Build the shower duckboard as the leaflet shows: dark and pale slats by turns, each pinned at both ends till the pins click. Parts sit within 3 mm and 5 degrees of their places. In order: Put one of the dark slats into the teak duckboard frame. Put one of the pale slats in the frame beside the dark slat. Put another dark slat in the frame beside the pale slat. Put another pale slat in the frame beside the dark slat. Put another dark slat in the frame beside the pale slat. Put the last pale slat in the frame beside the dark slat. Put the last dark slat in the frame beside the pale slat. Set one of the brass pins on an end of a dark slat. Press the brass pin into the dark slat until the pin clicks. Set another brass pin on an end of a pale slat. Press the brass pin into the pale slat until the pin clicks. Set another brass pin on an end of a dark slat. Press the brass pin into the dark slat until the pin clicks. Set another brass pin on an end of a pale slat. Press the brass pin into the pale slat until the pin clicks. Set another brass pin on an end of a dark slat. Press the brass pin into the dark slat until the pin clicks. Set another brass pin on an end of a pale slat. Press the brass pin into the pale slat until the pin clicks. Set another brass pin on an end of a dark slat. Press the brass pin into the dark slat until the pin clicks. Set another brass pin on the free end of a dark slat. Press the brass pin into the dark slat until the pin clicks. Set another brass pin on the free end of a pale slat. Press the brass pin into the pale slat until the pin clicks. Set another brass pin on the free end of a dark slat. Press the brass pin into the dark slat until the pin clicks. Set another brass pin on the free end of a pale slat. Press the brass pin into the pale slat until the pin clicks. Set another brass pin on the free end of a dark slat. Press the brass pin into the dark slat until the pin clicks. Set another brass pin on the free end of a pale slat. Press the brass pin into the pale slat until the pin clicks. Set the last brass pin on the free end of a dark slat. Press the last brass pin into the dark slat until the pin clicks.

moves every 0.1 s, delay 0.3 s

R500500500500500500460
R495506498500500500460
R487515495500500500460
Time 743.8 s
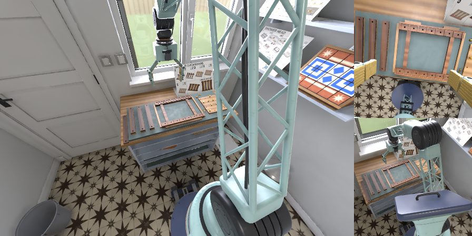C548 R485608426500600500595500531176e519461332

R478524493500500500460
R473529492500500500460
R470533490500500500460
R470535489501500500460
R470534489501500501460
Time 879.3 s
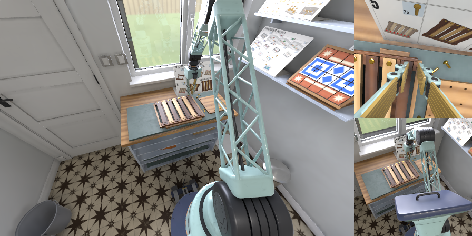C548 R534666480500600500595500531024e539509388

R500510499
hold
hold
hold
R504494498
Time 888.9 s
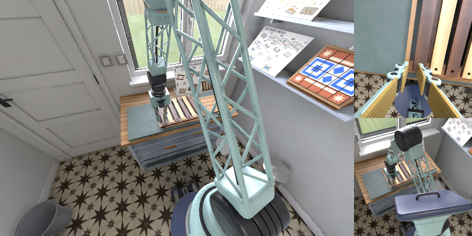C548 R474665393499600499595501531024e499475346

R500514499
R500512500
hold
hold
R502494501
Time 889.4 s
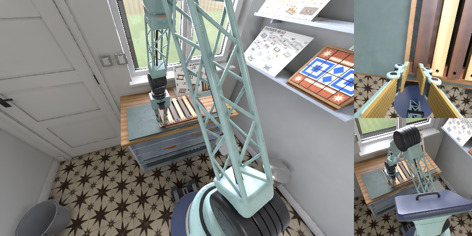C548 R474669393500600500595500531024e497478348

R508481504
R524477511
R538484518
R546494523
R548497523
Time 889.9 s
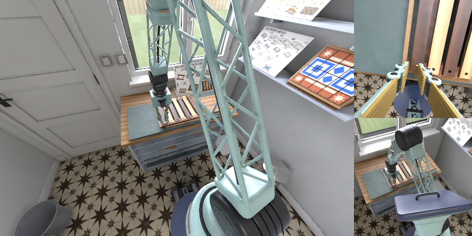C548 R477664395499600500595501531024e500475347

R548500523
R548500524501500498500
R548500524
R548500524
R549501524
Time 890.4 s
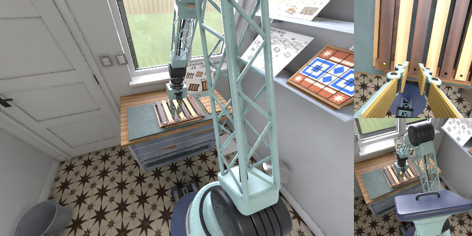C548 R502661406498600499595503531024e518473351

R548500524
R548500523
R548500523
R549500524
R548500524
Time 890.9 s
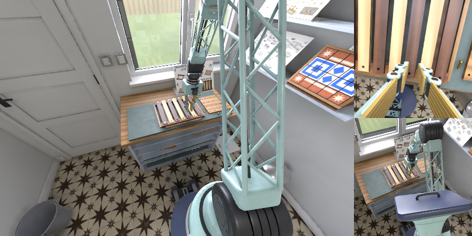C548 R528661419498600499595503532024e535476357

R548501524
R548501523
R549500524
R548500524
R548501524
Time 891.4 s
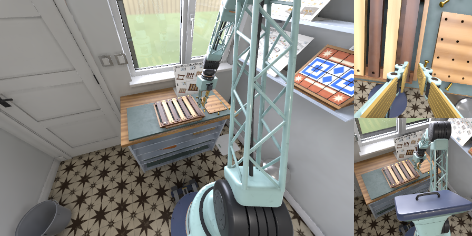C548 R555661432498600499595502532024e551480363

R548501523
R548500524
R547500524
R545501522
R542503520
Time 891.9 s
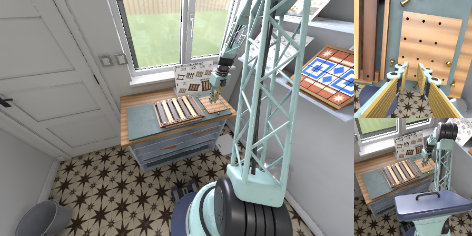C548 R581661445498600499595502532024e567487369

R532508515
R520512510
R509509505
R503503502
R500499501502500498500
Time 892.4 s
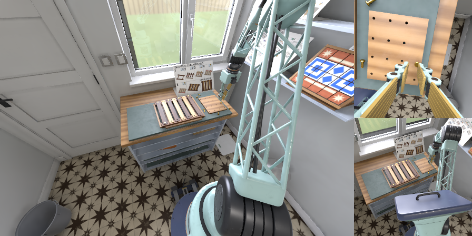C548 R602663455498600498595502531024e580496374

hold
R499500500
hold
hold
R500507500
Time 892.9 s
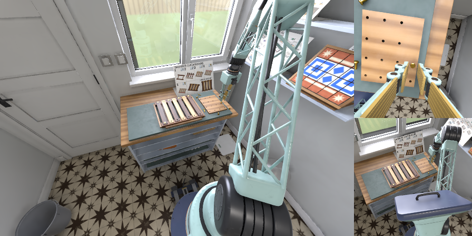C548 R604664456500600500595500531024e581498375

R500514500
R500516500
R500512499
R500509499
R500506500
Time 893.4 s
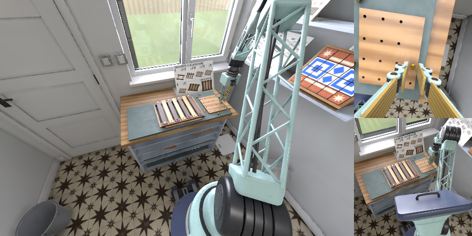C548 R604669456500600500595500531024e581499376

R500503500
hold
R500500500500500500475
hold
hold
